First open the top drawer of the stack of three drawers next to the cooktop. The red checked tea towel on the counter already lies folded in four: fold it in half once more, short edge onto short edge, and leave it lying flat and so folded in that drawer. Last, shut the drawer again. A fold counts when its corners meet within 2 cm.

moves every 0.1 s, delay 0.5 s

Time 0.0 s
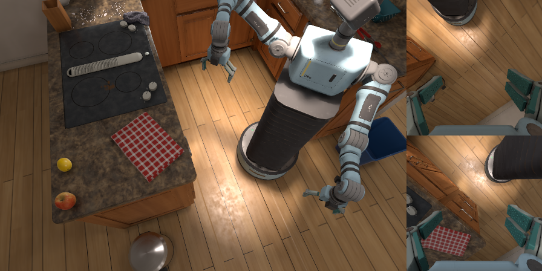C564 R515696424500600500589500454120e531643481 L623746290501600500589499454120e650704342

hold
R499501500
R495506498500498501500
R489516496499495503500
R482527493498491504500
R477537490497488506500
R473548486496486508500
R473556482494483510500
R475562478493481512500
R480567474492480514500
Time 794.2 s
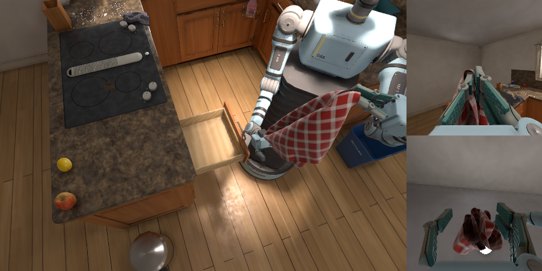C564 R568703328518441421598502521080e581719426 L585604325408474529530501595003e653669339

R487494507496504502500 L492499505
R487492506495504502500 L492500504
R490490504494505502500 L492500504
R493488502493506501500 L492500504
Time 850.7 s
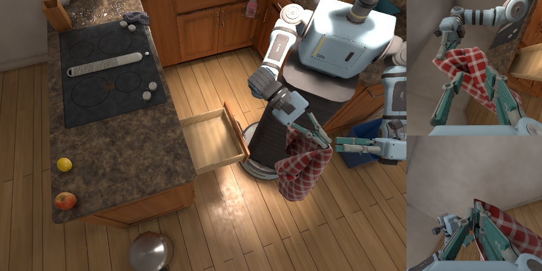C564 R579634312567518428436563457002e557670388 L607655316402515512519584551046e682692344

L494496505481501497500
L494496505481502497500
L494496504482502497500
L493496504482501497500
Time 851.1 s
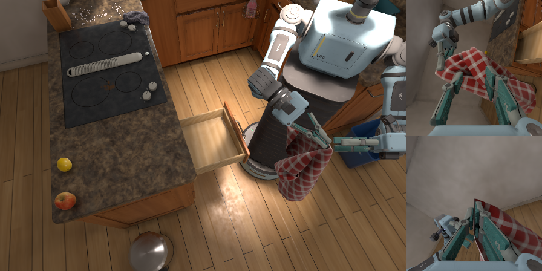C564 R579634312567518428436563457002e557670388 L605653318402518507520595523046e680692344

L492496504482501497500
L492496504482501497500
L492496504482501497500
L492496504482501497500
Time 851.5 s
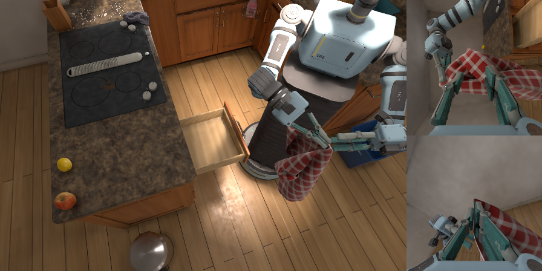C564 R579634312567518428436563457002e557670388 L602652320403524504524597499046e676691343

L492496504482502497500
L492496504482502497500
L492497504482501497500
L493497504483501498500
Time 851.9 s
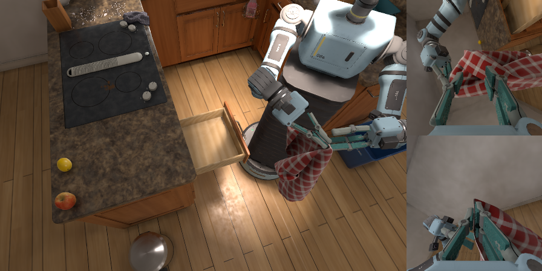C564 R579634312567518428436563457002e557670388 L599651321404528498527592473046e670690343

L494497504486501498500
L497497503492500499500
hold
hold
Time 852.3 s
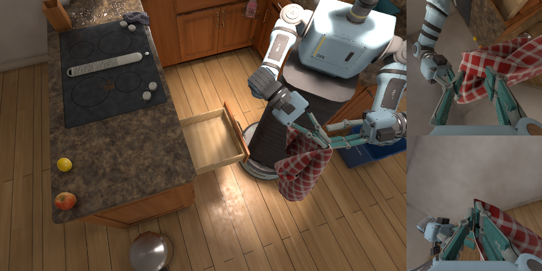C564 R579634312567518428436563457002e557670388 L596649323405531492530580449046e663688344

L500500500
L499500500
L496501499
L492502499
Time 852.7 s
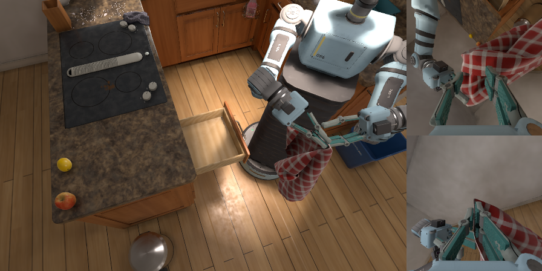C564 R578634312567518428436563457002e557670388 L593648324406531487532570436046e657688346

L489503499
L489503499
L489503500
L489503500
L490503499
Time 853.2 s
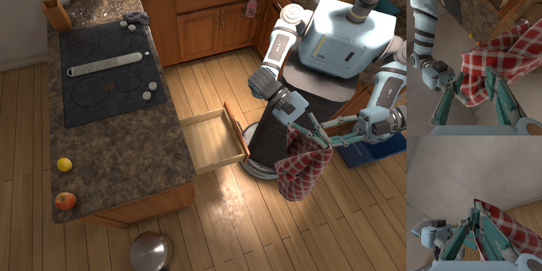C564 R579634312567518428436563457002e557670388 L592649324406531488532570436046e656688346

L490503499
L490503499
L490502499
L494501500500500500500
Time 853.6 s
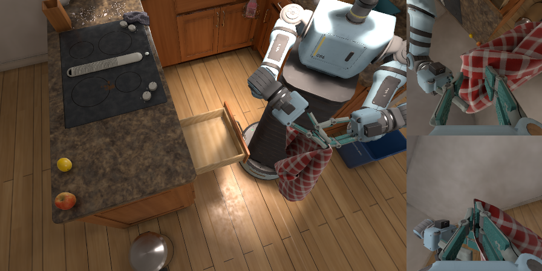C564 R578634312567518428436563457002e557670388 L587650323406531488532570436046e652688348

hold
hold
hold
hold
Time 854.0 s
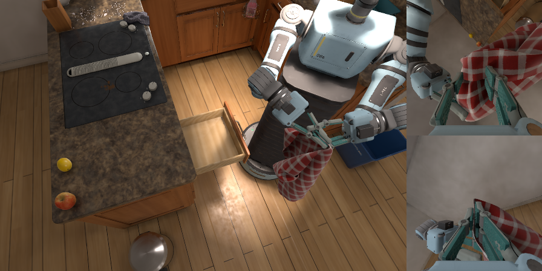C564 R579634312567518428436563457002e557670388 L583651323406531488532570436046e648689351

L500499500
hold
hold
hold
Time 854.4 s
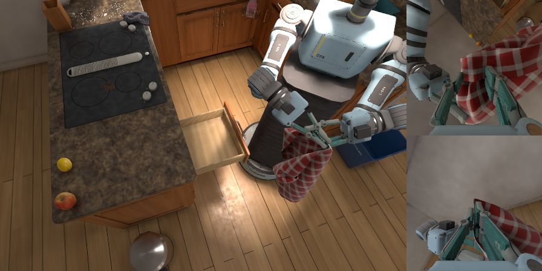C564 R578634312567518428436563457002e557670388 L582652323406531488532570436046e646689352

hold
hold
L500500500500500500490
L500500500500500500490
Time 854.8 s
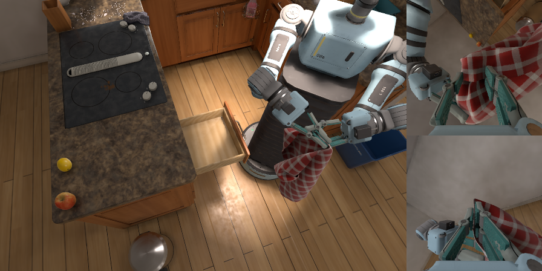C564 R578634312567518428436563457002e557670388 L582651323406531488532570436046e646688352

L500500501500500500490
L500500501500500500490
L500500500500500500490
L500500500500500500490
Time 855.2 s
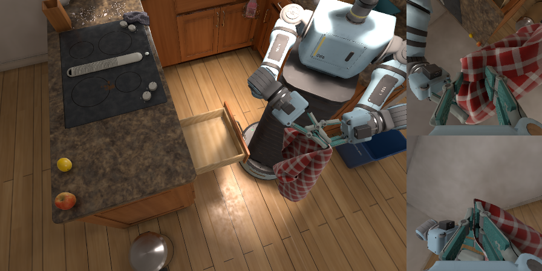C564 R578634312567518428436563457002e557670388 L582651323406531488532570436046e646688352

L501499501500500500490
L501499501500500500490
L500500500500500500492
L500500500500500500495
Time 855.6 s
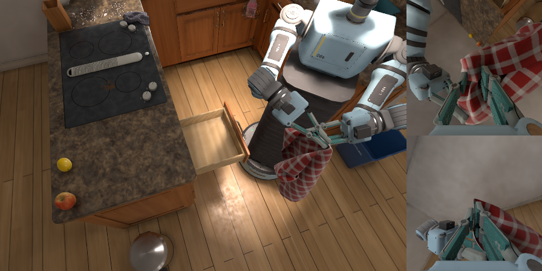C564 R578634312567518428436563457002e557670388 L582652323406531488532570436026e646688352

hold
hold
hold
hold
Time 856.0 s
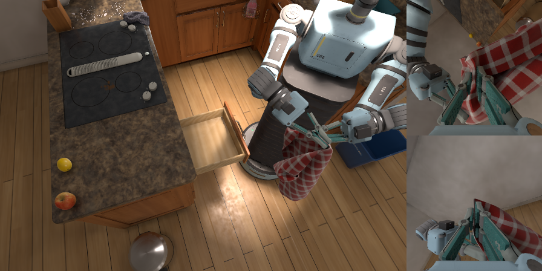C564 R579634312567518428436563457002e557670388 L582651323406531488532570436007e646688352

L500500500500500500490
hold
hold
hold
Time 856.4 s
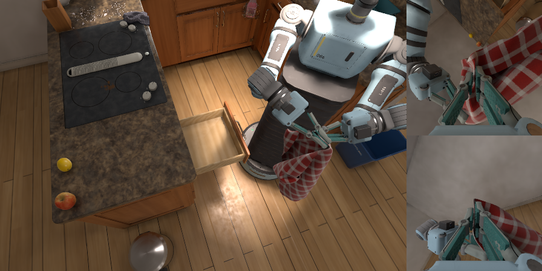C564 R578634312567518428436563457002e557670388 L582651323406531488532570436005e646688352

hold
hold
hold
hold
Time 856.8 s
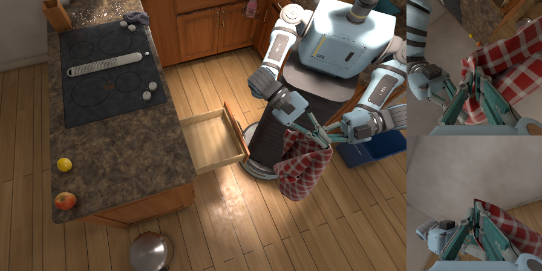C564 R578634312567518428436563457002e557670388 L582652323406532488532570436004e646688352

hold
hold
hold
hold
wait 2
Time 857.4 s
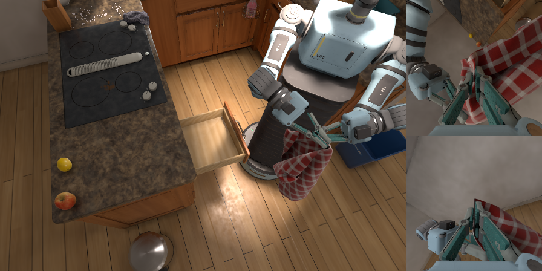C564 R578634312567518428436563457002e557670388 L582652323406532488532570436004e646688352

L500500501500500500515
L500500501500500500505
hold
hold
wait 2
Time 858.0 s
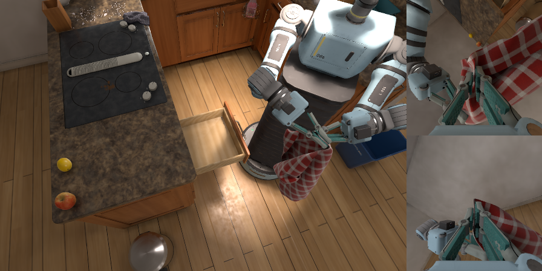C564 R578634312567518428436563457002e557670388 L582652323406532488532570436006e646688352

hold
hold
L502499501
L504499501
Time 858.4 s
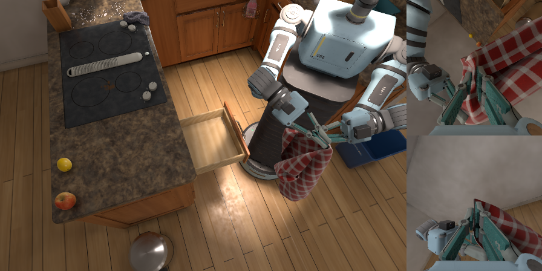C564 R578634312567518428436563457002e557670388 L582652323406532488532570436010e646688352

L505499502
L505500502
L504500502
L504499502
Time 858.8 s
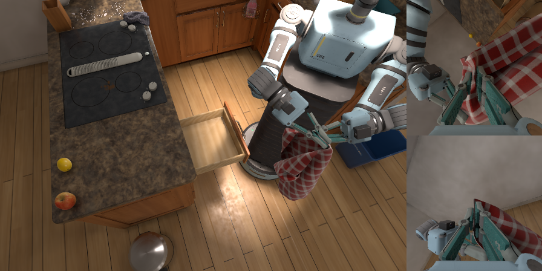C564 R578634312567518428436563457002e557670388 L582652323406532488532570436010e646688352

hold
L501500501
hold
hold
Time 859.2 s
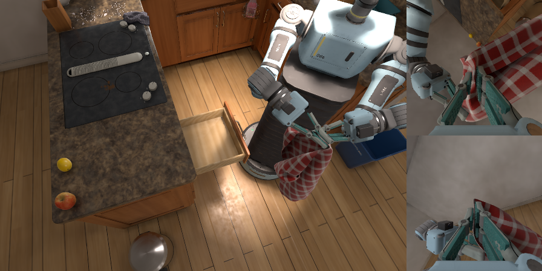C564 R579634312567518428436563457002e557670388 L584651323406531488532570436010e647689351

hold
hold
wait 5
L500500500500500500495
L500500500500500500495
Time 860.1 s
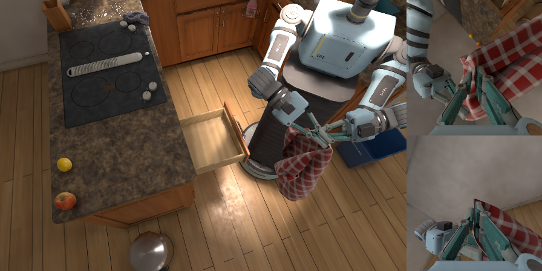C564 R578634312567518428436563457002e557670388 L584651324406532488532570436010e648689351

hold
hold
L500499501
hold
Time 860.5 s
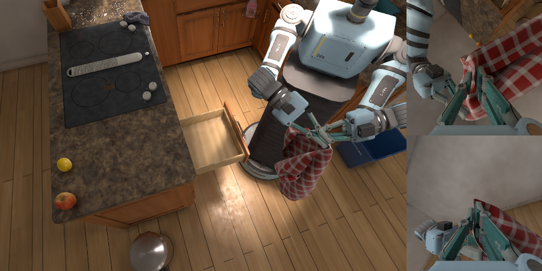C564 R578634312567518428436563457002e557670388 L584651324406532488532570436010e648689351

L500500501500500500490
hold
L501500500
hold
hold
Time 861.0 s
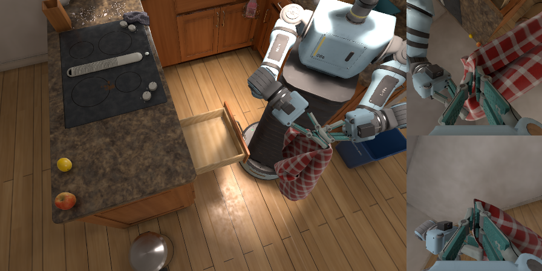C564 R578634312567518428436563457002e557670388 L584651324406532488532570436005e648689351

hold
hold
hold
hold
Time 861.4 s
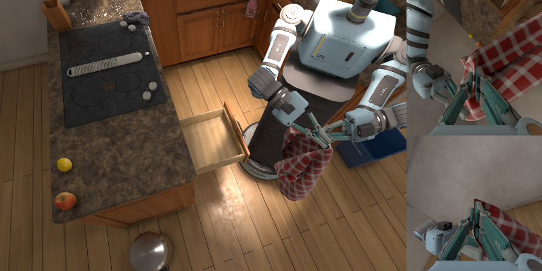C564 R578634312567518428436563457002e557670388 L584651324406532488532570436004e648689351

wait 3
L500499501500500500514
L500499501500500500505
hold
L500500500
hold
L500500500500500500497
hold
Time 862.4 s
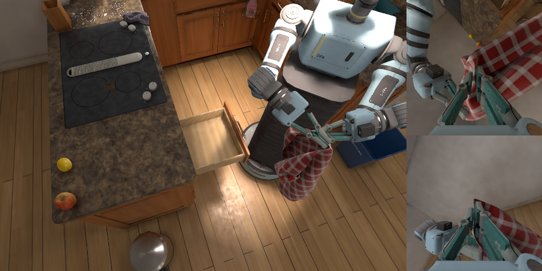C564 R579634312567518428436563457002e557670388 L585651324406532488532570436017e648689351

hold
hold
hold
L501502502500500501500
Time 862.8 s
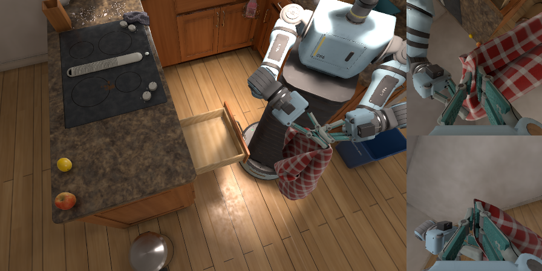C564 R578634312567518428436563457002e557670388 L584651324406532488532570436008e648689351

L502504503
L502505504499501501500
L501505504499501501500
L500505505500501501500
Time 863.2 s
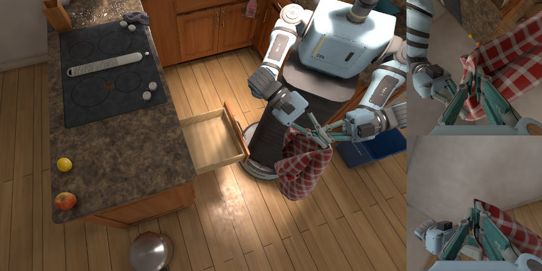C564 R578634312567518428436563457002e557670388 L584651324406532488532570436006e648689351

L500505505500501501500
L501505505500501501500
L501505505500501501500
L501505505500501501500
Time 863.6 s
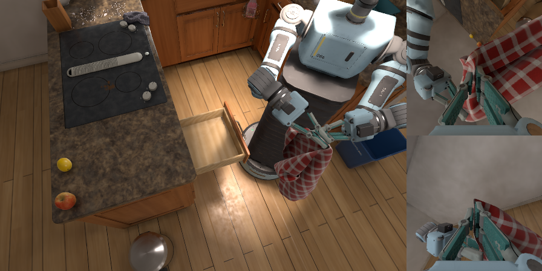C564 R578634312567518428436563457002e557670388 L585653325405530488530570436006e649691352

L501506505
L501507505500501501500
L501506505
L501506505501501501500
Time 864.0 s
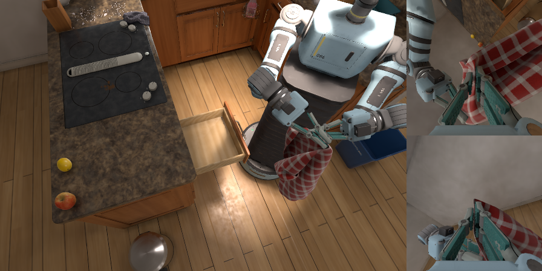C564 R578634312567518428436563457002e557670388 L585655327405528489529571435006e649694354

L501505505
L501506504500501501500
L501505504
L500503503500501500505
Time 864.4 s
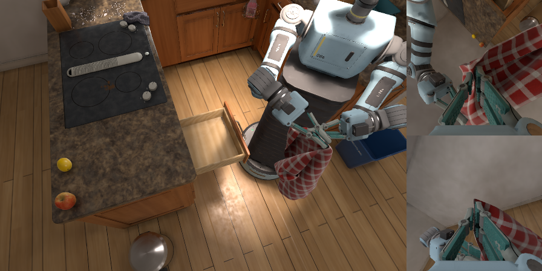C564 R578634312567518428436563457002e557670388 L586657329404526490527571435006e650697356

hold
hold
L500500501500500500497
hold
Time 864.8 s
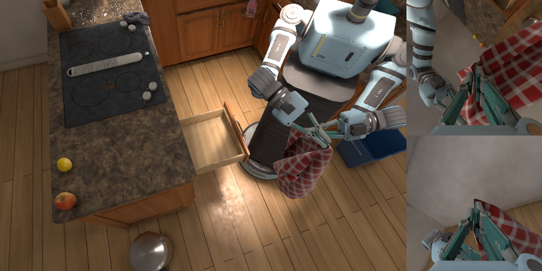C564 R578634312567518428436563457002e557670388 L586659330404525490525571435004e651699358

hold
L501499500500500500506
hold
L500500500
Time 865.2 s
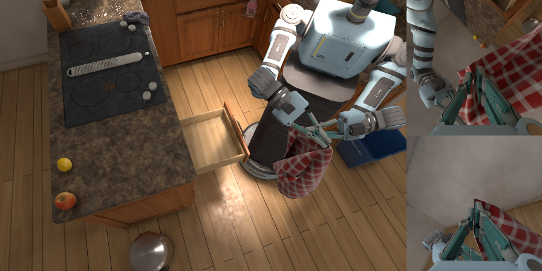C564 R578634312567518428436563457002e557670388 L586660331404525491525572435009e651700359

hold
hold
hold
hold
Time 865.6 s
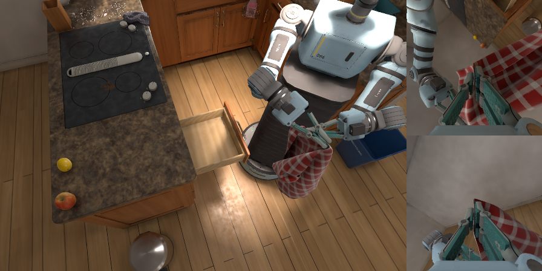C564 R578634312567518428436563457002e557670388 L586660331404525491525572435006e651700359

hold
hold
hold
hold
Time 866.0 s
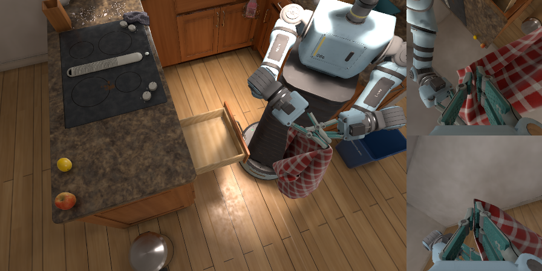C564 R578634312567518428436563457002e557670388 L586660331404525491525572435009e651700359

hold
hold
hold
hold
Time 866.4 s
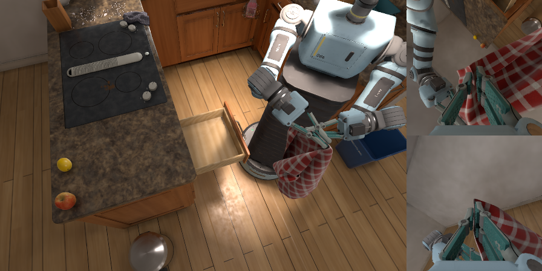C564 R578634312567518428436563457002e557670388 L586660331404525491525572435009e651700359

L500500500500500500495
hold
hold
L501499501
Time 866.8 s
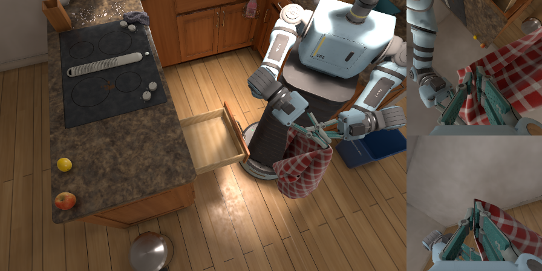C564 R578634312567518428436563457002e557670388 L586660331404525491525572435009e651700359

hold
hold
L500500500500500500490
hold
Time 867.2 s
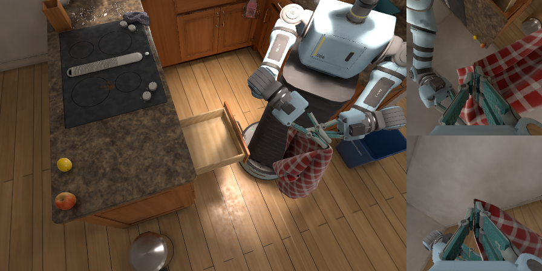C564 R578634312567518428436563457002e557670388 L586660331404525491525572435003e651700359

hold
hold
hold
hold
